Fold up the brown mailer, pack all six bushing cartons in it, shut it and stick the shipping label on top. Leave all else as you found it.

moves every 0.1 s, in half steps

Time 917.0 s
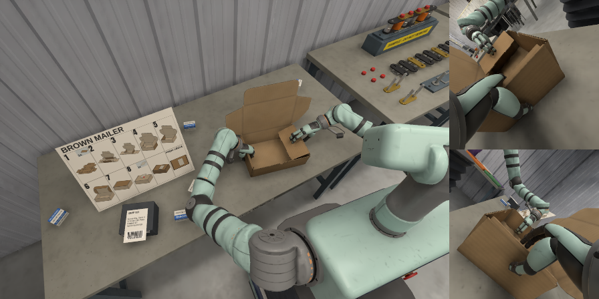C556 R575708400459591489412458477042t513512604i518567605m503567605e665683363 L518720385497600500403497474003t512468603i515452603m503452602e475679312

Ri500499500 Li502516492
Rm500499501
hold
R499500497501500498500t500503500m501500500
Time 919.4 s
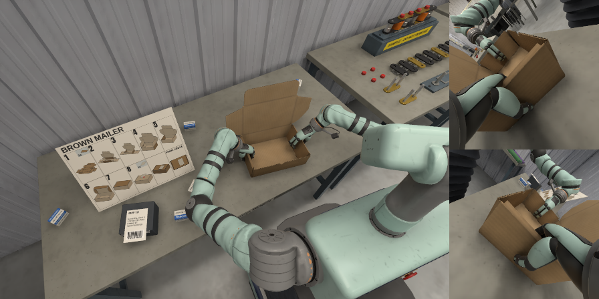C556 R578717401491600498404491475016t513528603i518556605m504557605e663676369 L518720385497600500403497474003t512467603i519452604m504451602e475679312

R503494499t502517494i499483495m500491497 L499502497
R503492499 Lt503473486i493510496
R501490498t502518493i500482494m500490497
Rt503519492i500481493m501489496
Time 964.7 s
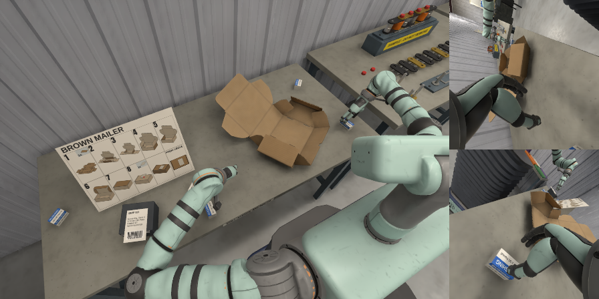C556 R642707433497600504414499449052t513506604i518571605m503571605e668658374 L497689350475589537417500444052t512493604i518429605m504429605e448659261

R480474492506488505500 L599492544497486496500e533548614
R474478489507486508500 L600498541498486495500e545544613
R469480486507484508500 L599498540498486495500e553534611
R469482486507482508500 L599498540497486496500
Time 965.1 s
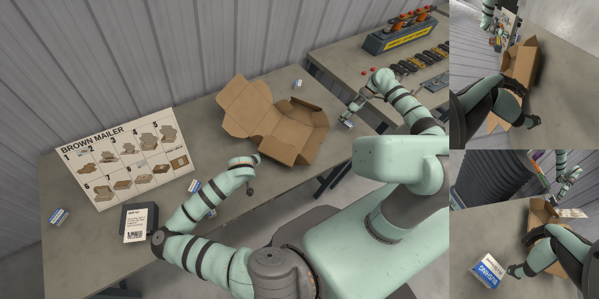C556 R636703431491599509420498440052t513506604i518571605m503571605e670657373 L519689360473591532424500435052t512493604i518429605m504429605e457668287

R470480489509482509500 L599498540499486497500
R470482489509484509500 L595500538499484497500
R468484488507484508500 L595500534497484496500
R469486486507482508500 L599500535498486495500
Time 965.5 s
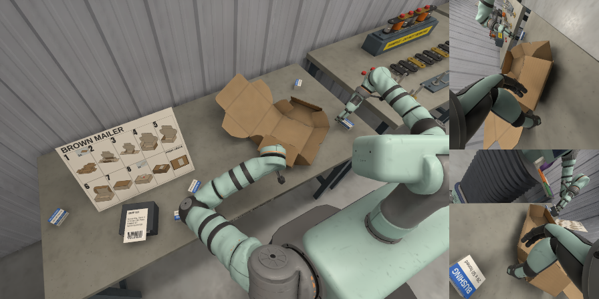C556 R629700430484598513429498430052t513506604i518571605m503571605e670658373 L541689369471592527432500427052t512493604i518429605m504429605e474670309

R469488486507482508500 L599500540498486495500
R470488489507486508500 L601506532497486496500
R472488490508488506500 L604514518497488496500
R476490490506488505500 L600520498500488496500
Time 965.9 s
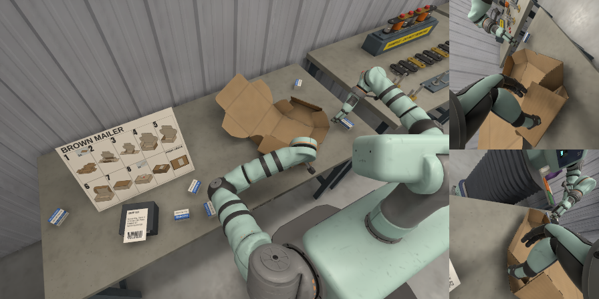C556 R622698428477596517438499422052t513506604i518571605m503571605e669659373 L563691377470593522440499420052t512493604i518429605m504429605e495669323

R480490490505488507500 L592524480500490496500
R480488490506488505500 L575522473499494497500
R480488492504490505500 L559520474499496497500
R485492494503494504500 L536512483499496497500e529500504
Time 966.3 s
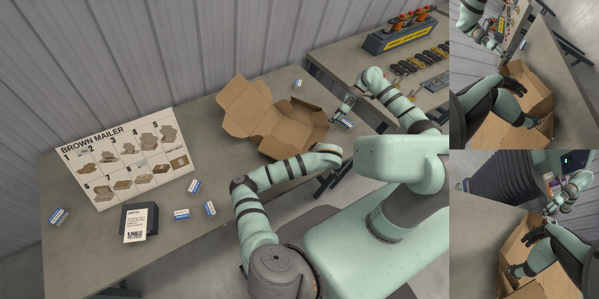C556 R618696426471594518445499417052t513506604i518571605m503571605e668660373 L581696373470593519445500416052t512493604i518429605m504429605e511673326

R493496496
L500498496
hold
hold
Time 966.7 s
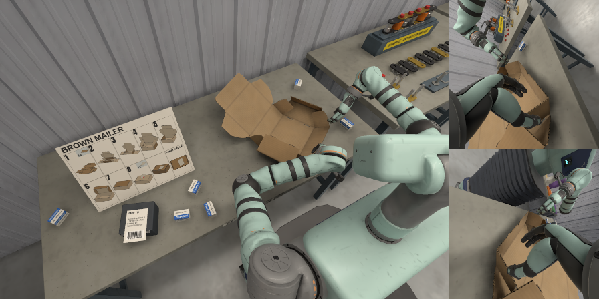C556 R617696426471594518446499416052t513506604i518571605m503571605e668660373 L583697372470594519446500416052t512493604i518429605m504429605e512672326

hold
hold
R497500501
hold
R498498499
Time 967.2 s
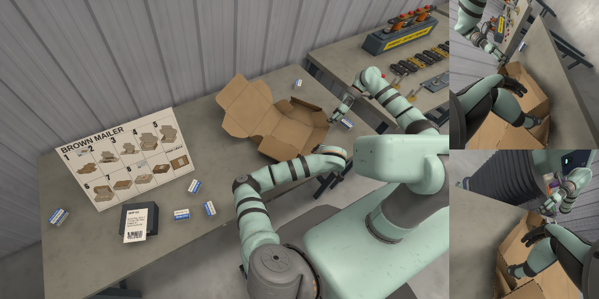C556 R617697427471594518446499416052t513506604i518571605m503571605e668661374 L583697372470594519446500416052t512493604i518429605m504429605e512672326

hold
hold
R497514501500498500500 L495514502
R495534506 L491530509
R489542508 L488538510
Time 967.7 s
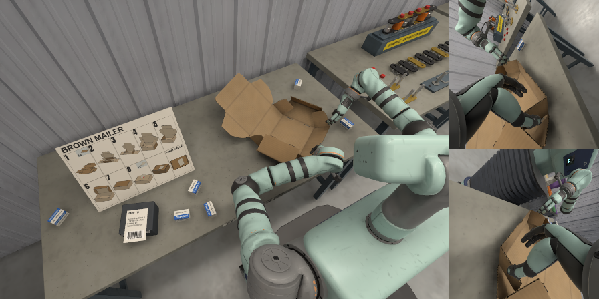C556 R616701428470594517446499416052t513506604i518571605m503571605e665663374 L582701373470594519446500416052t512493604i518429605m504429605e511673326

R487544507 L486540509
R489538503 L487534507
R491528500 L491524504
R495514497503500499500 L495514502
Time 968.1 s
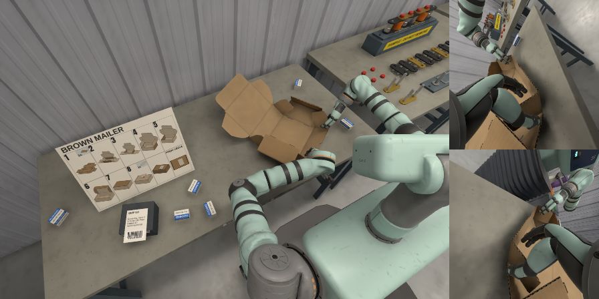C556 R614710429470594517447499415052t513507604i518571605m503571605e661667375 L579709375470594519446500416052t512493604i518429605m504429605e509676324

L496502498
hold
hold
Rt500504500i500496500m501497500 Lt500497500i500503500m499503500
Rt500507500i500494500m501495500 Lt500494500i500505500m499505500
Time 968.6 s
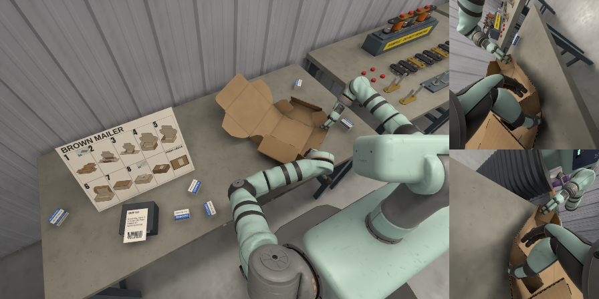C556 R614711429471594518447500416051t513507604i518571605m503571605e661668374 L579710375470594519446500416051t512493604i518429605m504429605e509676324

Rm500495500
Rt500505500i500495500m500495500 Lt500495500i500505500m500505500
Rt500504500i500495500m500495500 Lt500496500i500505500m500505500
Rt500504500m500495500 Lt500496500i500505500m500505500
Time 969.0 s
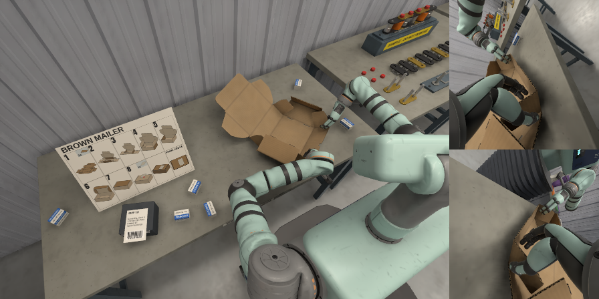C556 R614711429471594518447500416038t513514604i518564605m504565605e661668374 L579710375470594519446500416039t513487604i518435605m503435606e509676324

Ri500496500m500495500 Lt500496500i500505500m500506500
Rt500503500i500496500m500495500 Lt500496500i500505500m500506500
Rt500503500m500495500 Lt500496500i500505500m500506500
Rt500504500i500496500m500495500 Lt500496500i500506500m500506500
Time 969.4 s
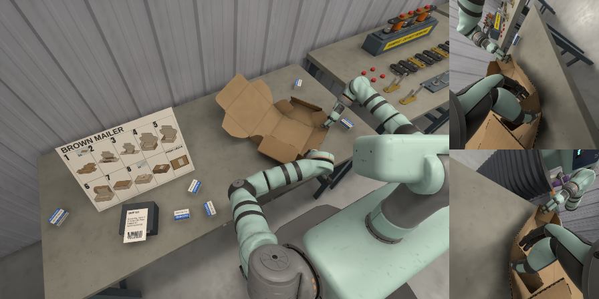C556 R614711429471594518446500416029t513517604i518559605m504559605e661668374 L579710375470594519446500416028t513482604i518441605m503442606e509676324

Ri500497500m500495500 Lt500496500i500506500m500506500
Rt500503500i500496500m500495500 L499498497t500496500i500506500m500506500
Rt500503500i500497500m500495500 Lt500496500i500506500m500506500
Rt500503500i500496500m500495500 Lt500496500i500506500m500506500
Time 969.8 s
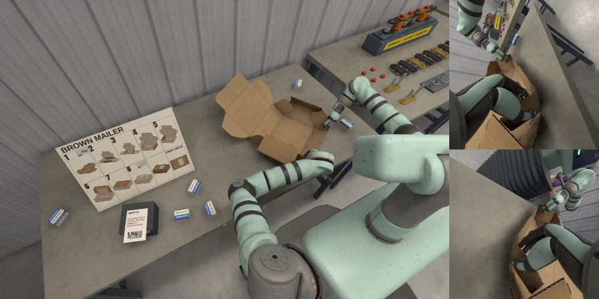C556 R614711429471594518447500416021t513521604i518555605m504553605e661668374 L579710375470594519446500416017t513478604i518448606m503449606e509676324

Rt500503500m500495500 Lt500496500i500506500m500506500
Rt500504500i500496500m500495500 Lt500495500i500506500m500506500
Ri500496500m500495500 Lt500495500i500506500m500506500
Rt499504500m500495500 Lt500495500i500505499m500504499
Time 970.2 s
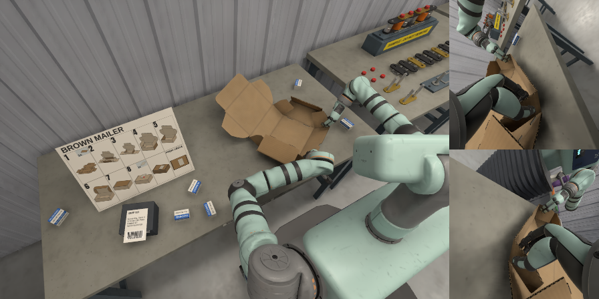C556 R614711429471594518446500416012t513524604i518551605m504547605e661668374 L579710375470594519446500416005t513473605i518454606m503456606e509676324

Rt499504500i500496500m500495500 Lt500495500
Rt500504500i500496500 Lt500495500
Rt500504500i500496500 Lt500495498i499504499m501502499
Rt500504500i500495500 Lt501485494i499511495m501506497
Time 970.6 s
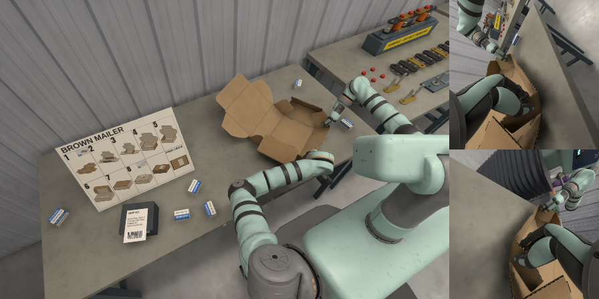C556 R614711429471594518446500416004t513528604i518547605m504542605e661668374 L579710375470594519446500416000t513470605i518456606m503458605e509676324

Rt500504500i500501500 Lt502477489i498518491m501509495
Rt500505498i499496498m500498499 Lt503476488i498518490m501510495
Rt501514494i499490495m500495497 Li497518491
Rt503522490i498483492m501492495
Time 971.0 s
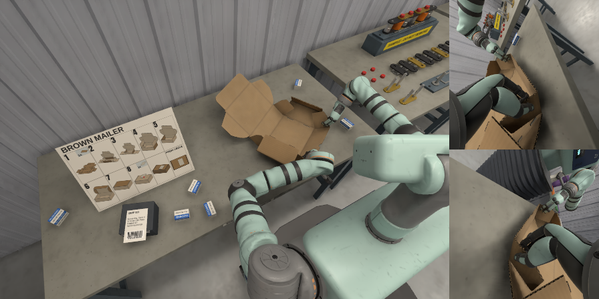C556 R614711429471594518446500416000t513531604i518547605m503541605e661668374 L579710375470594519446500416000t513469604i517459605m502460604e509676324

Rt503523489i499483492m501492495 Lt503476489i498517492m502508496
Li498518491
Rm498491496
R499498497t500522490i499487494m497490495 L499496497
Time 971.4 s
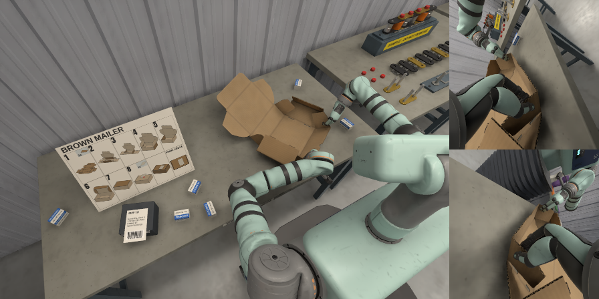C556 R613711429470594518446499416000t515532603i516543604m507541605e661668374 L579710375471594519446500416000t515469604i518458605m506460605e509676324

L499494497
hold
hold
R498498495 L492498494499502502500
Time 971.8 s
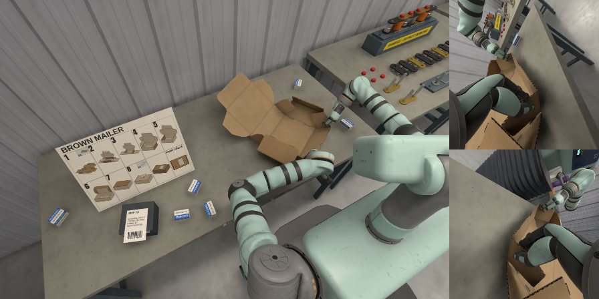C556 R613710429470594518446499416000t516532604i520543604m507541605e661668374 L579709375471594519446500416000t515469604i518458605m506460605e509676324

R496498487500504500500 L486498488499504502500
R489498474500508500500 L474498480500508500500
R482498461501510498500 L463496472500512500500
R476498451501514498500 L452496466500514500500
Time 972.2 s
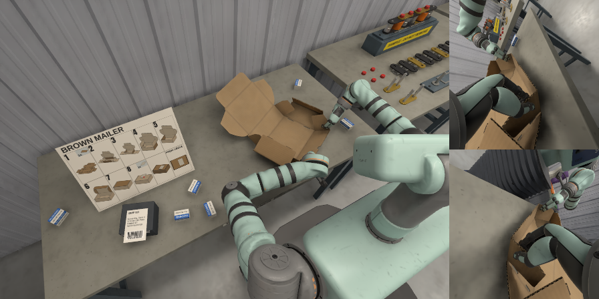C556 R611711424472594520442500418000t516532604i520543604m507541605e665670371 L574709372471593521441500419000t515469604i518458605m506460605e502676321

R471498442500518500500 L441498465497516501500e428492478
R466498431499520502500t499523489i497488494m498490494 L433496463497520501500t500476488i498517491e417484473
R463498424499522502500 L428494460499522502500e412482461
R460500421500522500500 L424498456499522502500e410482451
